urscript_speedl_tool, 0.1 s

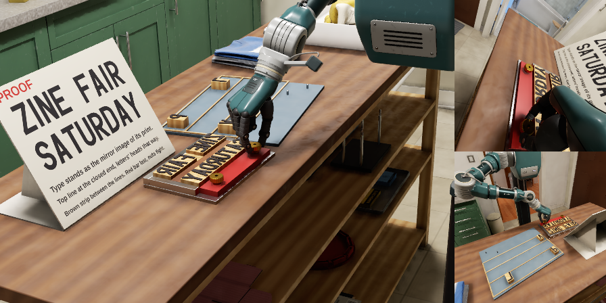R 26 625 1400, 0 100 0, -77 0 -64, 10, tips 14 28 124, 16 62 125, 6 43 64, -10 41 57, -22 41 52. Base. Camera 664, -2 41 91, 100 5 0

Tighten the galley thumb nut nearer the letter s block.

speedl(in_tool([0.003, 0.003, 0.000, -0.02, 0.02, 0.64]), a=5)
rq_move(255)
set_thumb([0.012, -0.003, -0.002])
set_index([0.000, 0.000, 0.000])
set_middle([0.000, 0.010, -0.003])
set_ring([0.000, 0.000, 0.000])
set_little([-0.002, 0.006, -0.009])
set_base([0.000, 0.000, 0.00])
